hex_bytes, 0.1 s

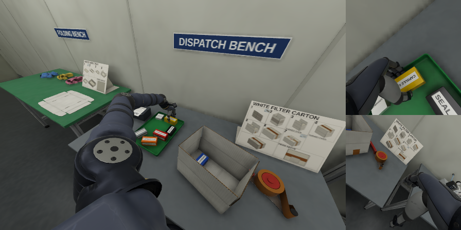R 488 286 -213, 0 100 0, 39 0 92, 96, tips 15 -12 123, 21 105 124, 4 107 125, -12 106 121, -28 104 102. L -13 616 702, -2 98 -21, -56 -18 -81, 42, tips 16 -18 124, 21 -74 126, 4 -74 125, -13 -73 122, -28 -71 109. Base. Head 53 39. Camera 1413, 0 63 77, 100 0 0

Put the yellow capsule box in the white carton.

80080080080080080000080080080080080080080080080080080080080080080081080F7BA7FA7F4808BAD8008008008008008008008008008008008007FF80C800800800800800800
